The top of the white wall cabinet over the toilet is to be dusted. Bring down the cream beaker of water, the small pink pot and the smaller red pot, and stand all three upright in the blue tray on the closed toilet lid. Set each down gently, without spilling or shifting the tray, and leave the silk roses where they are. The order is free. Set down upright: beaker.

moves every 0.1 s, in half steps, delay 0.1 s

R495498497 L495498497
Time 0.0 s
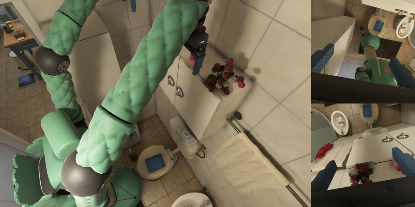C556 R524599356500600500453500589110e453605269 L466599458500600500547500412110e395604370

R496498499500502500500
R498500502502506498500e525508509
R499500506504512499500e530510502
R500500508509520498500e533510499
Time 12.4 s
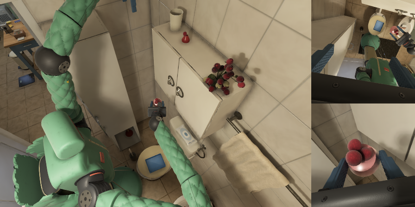C556 R497734402502538592600500497062e540693236 L466599457500600500547500412110e395604370

R494612501e534616515
R496616501e528616514
R496612501502502500500e523612509
R496616499e516614510
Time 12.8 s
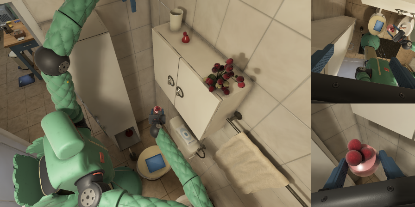C556 R496758402503538592600500497062e546717239 L466599457500600500547500412110e395604370

R494610499e509610508
R494608499e505604503 Le519510518
R496600501e500604500
R496594501e493620492
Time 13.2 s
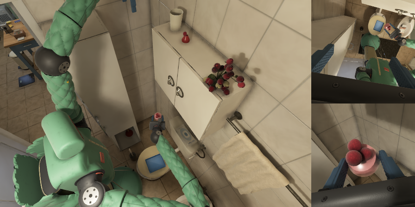C556 R496778402503538593600500497062e547733240 L466599457500600500547500412110e395604370

R496588499e483638486
R497588497e474644478
R497588497500500500500e466640476
R495592495e458636475
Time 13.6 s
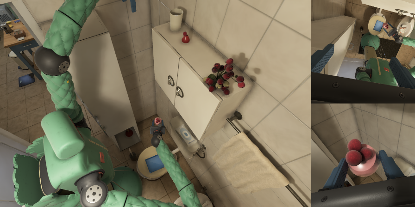C556 R496797402503538592600500497062e544760237 L466599457500600500547500412110e395604370

R493598492498498500500e453630473
R494608489e445624470
R493612486498498500500e441612469
R493616484496500499500e441600471
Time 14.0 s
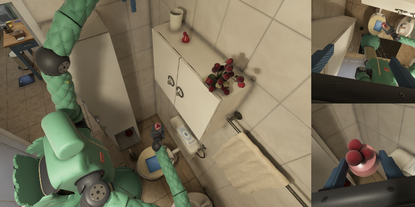C556 R495822399501540592600500498062e531793229 L466599457500600500547500412110e395604370

R492612482496498499500e446582474
R490610479494498499500e448572475
R493612476494498499500e443572471
R491614474494498499500e435574470
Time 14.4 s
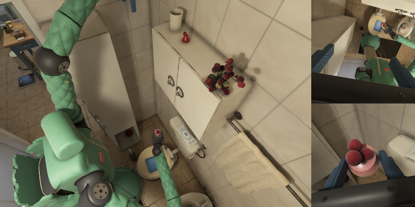C556 R494845395500543590600500500062e519809223 L466599457500600500547500411110e395604370

R490612469494498499500e431572469
R489606467492498498500e435562472
R489610465490496500500e436556474
R490610463490496500500e440550477
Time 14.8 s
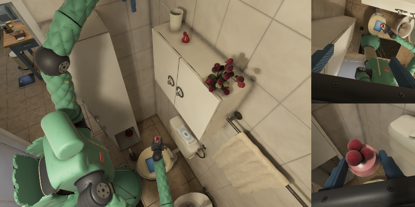C556 R493869388498548588600499502062e504823216 L466598457500600500547500412110e395604370

R488610459490496498500e445540478
R487606456490496498500e455532482
R487606456490496500500e470520487
R487608456490496500500e487508495
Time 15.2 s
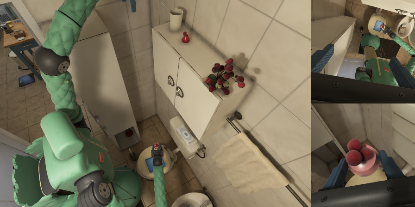C556 R491889380496553585600499505062e495829212 L466599457500600500547500412110e395604370

R489606455488496497500e502498500
R488608452488496497500e507496506
R487608454488496499500e510498510
R487606454488496499500e511500515
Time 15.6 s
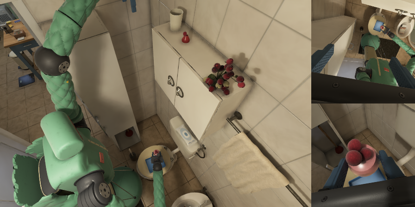C556 R488915370494560580600499509062e493831211 L466599457500600500547500411110e396604371

R487604454488496499500
R487602454490496498500
R487602456490496498500
R488596459490496500500
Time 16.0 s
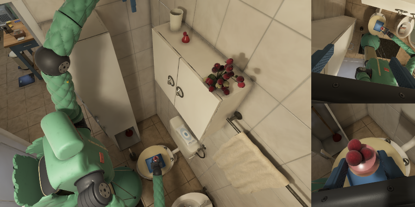C556 R486937360492566575599499511062e492833213 L466599457500600500547500412110e396604371

R490586463490496500500
R492570470492496500500
R492550478494498499500
R497530485494498499500e515496524
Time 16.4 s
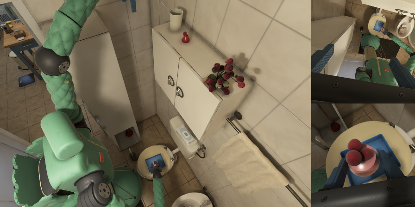C556 R485953354490570571599500514062e494834218 L467599457500600500547500411110e396604371

R496514491e516494520
Re517494516
hold
hold
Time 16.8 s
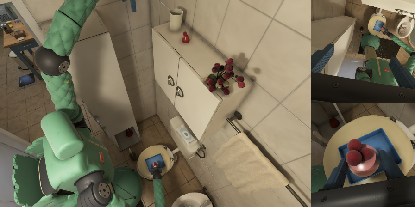C556 R485955353490571570599500515062e495833219 L466599457500600500547500412110e395604371

hold
hold
R498498502
R497498503
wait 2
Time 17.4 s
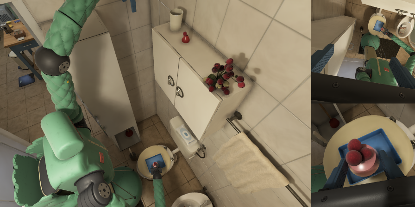C556 R485955353490571570599500515062e495834220 L466599457500600500547500412110e396604371

R498498502
R499502506
R499510514
R500522529
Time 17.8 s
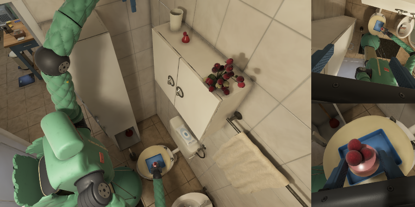C556 R485956354490571570599500515062e495834220 L466599457500600500547500412110e396604371

R503534544
R505548560
R505558571
R506566575
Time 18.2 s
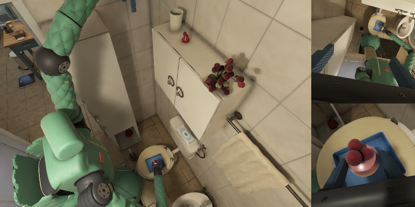C556 R486966366489571570599500515062e497838238 L466599457500600500547500411110e396604371

R505570573
R506570557
R503566533
R501562513e481510596
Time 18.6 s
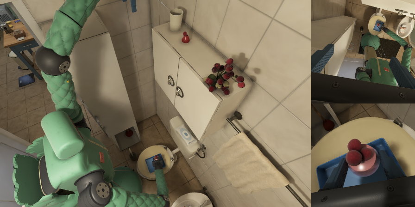C556 R488981378489571570599500515062e497841264 L466599458500600500547500411110e395604370

R497556503e473514580
R497544497e474512562
R496532499e480510553
R498522498
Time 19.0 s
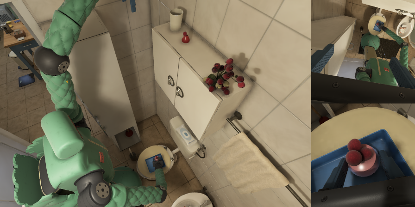C556 R488992378489571570599500515062e493844276 L466599457500600500547500412110e395604370

R498516500
R498512500
R498508498
R497504497
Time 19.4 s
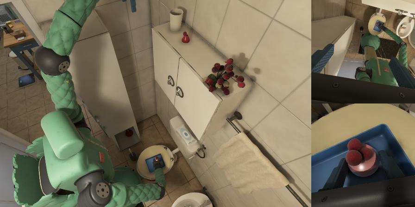C556 R488994379490571570599500515062e491845280 L466599458500600500547500412110e395604370

hold
hold
hold
R497500497
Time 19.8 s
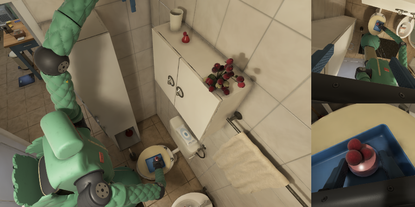C556 R488994379490570570599500515062e491845280 L466599457500600500547500412110e396604370

R497496497498500500514 L496498499
R497496497498500500510
hold
hold
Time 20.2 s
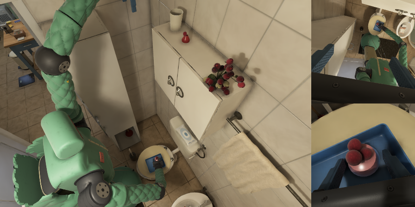C556 R488994378490571570599500515072e491845279 L466599458500600500547500411110e395604370

R496494499
R496486499
R498472498
R500450498
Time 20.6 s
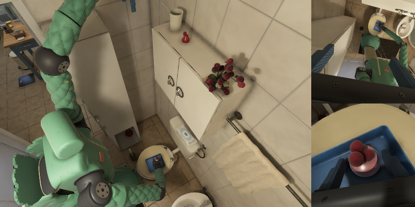C556 R488992378490571569599500515072e493844276 L466599458500600500547500412110e395604370

R498428500
R496410499502500500500
R496398499
R497386505506502501500
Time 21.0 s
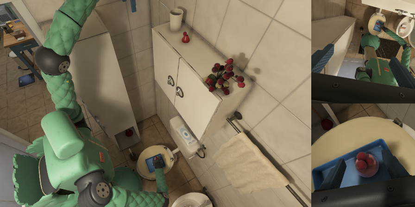C556 R488975378490571570599500514072e498840257 L466599457500600500547500412110e395604370

R499378514508502500504
R502368521512504501500e502488425
R502362527514504501500
R504360529514504501500
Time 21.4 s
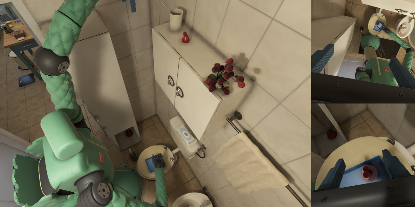C556 R489949382492566574599499512076e496839238 L466598457500600500547500412110e395604370

R503358531514506501500
R504358529516506501500e501488459
R502360529516506501500
R506356528514506501500
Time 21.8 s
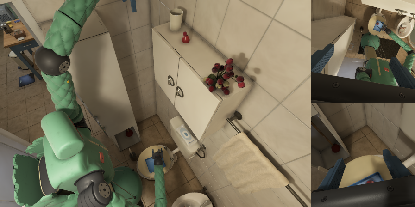C556 R491923386494560580600498508076e493838229 L466599457500600500547500412110e396604370

R502360529514504503500
R504360528514504501500e511486488
R506358530514504501500e512488492
R504362528514506501500e509492498
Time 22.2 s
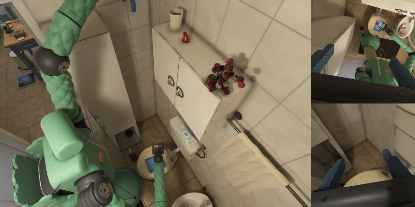C556 R493894392497552585600499505076e493837223 L466598457500600500547500412110e395604370

R505362526514506501500
R503358523512504501500
R501358523512504501505e516490510
R502358521510504500500e521488515
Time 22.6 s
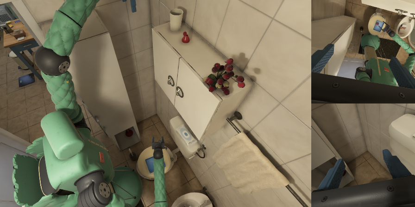C556 R494862397500543590600499501076e494835222 L466599457500600500547500412110e395604370

R502358519510504502500e524488520
R502364517508502502497e527488524
R501360515508502500497e533484528
R501358513506502499500e538478533
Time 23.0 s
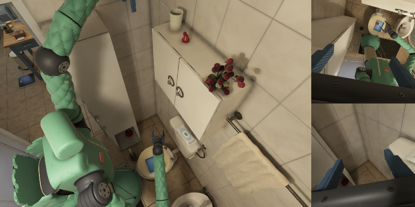C556 R496833400502538592600500498081e498833226 L466599457500600500547500412110e396604370

R500360510506502501507e541476537
R498362510e546472541
R498360508504500499500e552466546
R497360505e553460548
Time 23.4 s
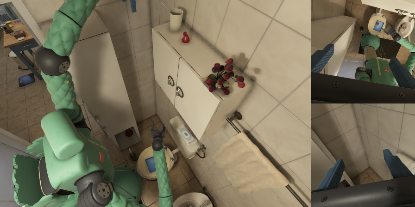C556 R496804402502535594600500497078e507828234 L466599457500600500547500412110e395604370

R497360503e556454553
R497362503500502500500e558448555
R495360503e561442560
R495362505500502500500e557438566
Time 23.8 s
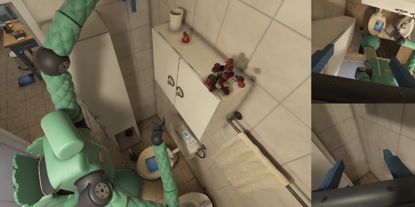C556 R497779402503535594600500497078e516821242 L466599457500600500547500412110e395604370

R494360507500504500500e558434574
R496358509500506500500e557428580
R491360512500508500500e553422587
R493360515498510500500
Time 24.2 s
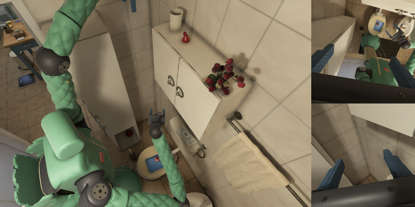C556 R496747404507535594600500493078e531803261 L466599457500600500547500412110e395604370

R492362517498512500500
R492362519498514500500
R491360523498516502500
R491360525498520502500
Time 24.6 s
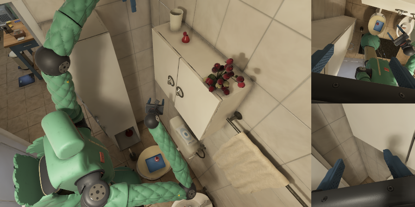C556 R496719408516537592599501483078e540782282 L466599457500600500547500412110e395604370

R491364525498522502500
R488364526498522500500
R490364528498524502500
R489366530496526501500
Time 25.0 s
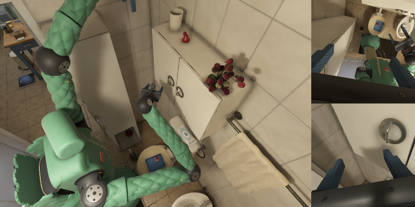C556 R494691414530539587594502467078e542754302 L466599458500600500547500412110e395604370

R489368530496528501500
R490368528498528502500
R490368528498528502500
R490366528496530499500
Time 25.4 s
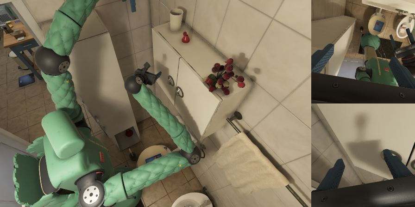C556 R493663421546542579586502449078e538723317 L466599458500600500547500412110e395604370

R490368528496528499500
R492366527498528502500e447376548
R498368528497528503500e442384543
R520380531492526507500e444396533
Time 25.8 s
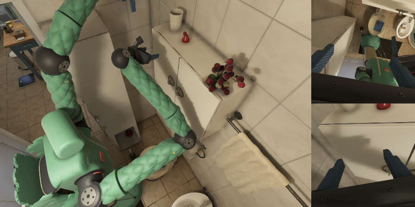C556 R492640427558545568576501435078e530701325 L466599458500600500547500412110e395604370

R548400533490522508500e452408516
R579434533487516512500e473420484
R600468528484508515500e489428455
R614492522486504517500e496434444
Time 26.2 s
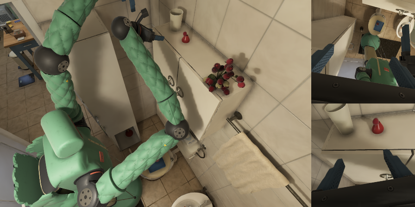C556 R503622435564555554565499424078e519678329 L465599458500600500547500412110e395604370

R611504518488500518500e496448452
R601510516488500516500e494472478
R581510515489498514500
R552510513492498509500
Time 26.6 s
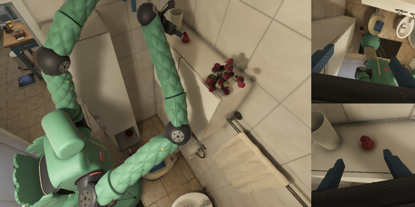C556 R527624440556569547565500424078e516666320 L466599457500600500547500411110e395604370

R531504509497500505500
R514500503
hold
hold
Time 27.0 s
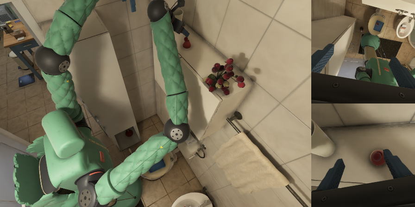C556 R531624442554571545565500424078e516666321 L466599458500600500547500411110e395604370

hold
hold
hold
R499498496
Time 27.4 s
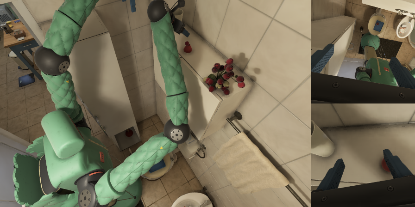C556 R531624441554571546565500424078e516666321 L466599458500600500547500411110e395604370

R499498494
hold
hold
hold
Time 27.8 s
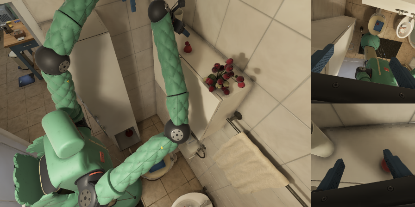C556 R532624441554571546565500424078e516666321 L466599458500600500547500412110e395604370

hold
R499498484
R500498473
R500496453
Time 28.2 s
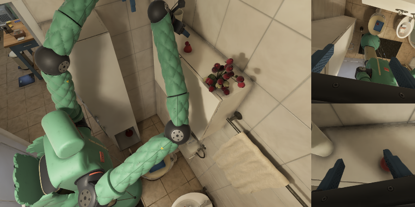C556 R532625439554571546565500424078e517667319 L466599458500600500547500411110e395604370

R499496436e524494446
R501496429e523484429
R501496427e520480427
R498498444e515490450
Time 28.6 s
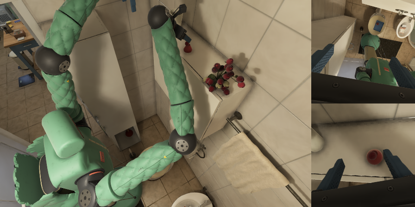C556 R532624428554570546564500424078e521664308 L466599458500600500547500412110e395604370

R497498465
R497498487
R498500500
hold
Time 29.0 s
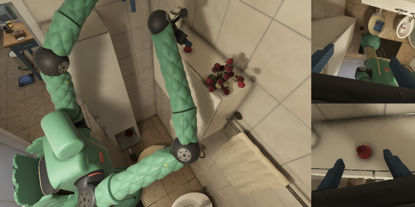C556 R532624421554570546565500424078e523662300 L466599457500600500547500411110e395604370

hold
hold
hold
R494494490
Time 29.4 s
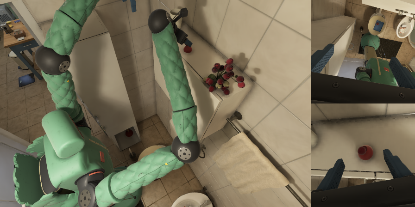C556 R532625422554571546564500424078e523662300 L466599458500600500547500411110e395604370

R491494492
hold
hold
hold
